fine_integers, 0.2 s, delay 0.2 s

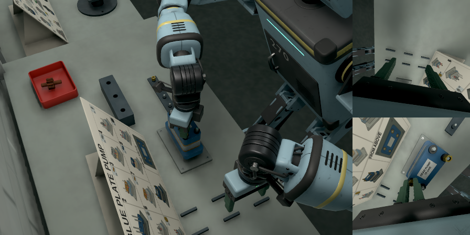R 497 60 148, 1 0 -100, -72 -69 -1, 12. L 474 324 198, 0 0 -100, 100 1 0, 78. Base. Camera 775 598 992, -26 -55 -79, -90 44 -1
49717,5989,14789,-28816,12284,-147,1221,47352,32415,19757,-22063,-22308,6,7796,0,0,0

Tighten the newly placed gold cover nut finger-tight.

49459,6044,14780,-24952,19108,-54,2522,47299,32390,19783,-22066,-22310,-3,7796,5,6,2
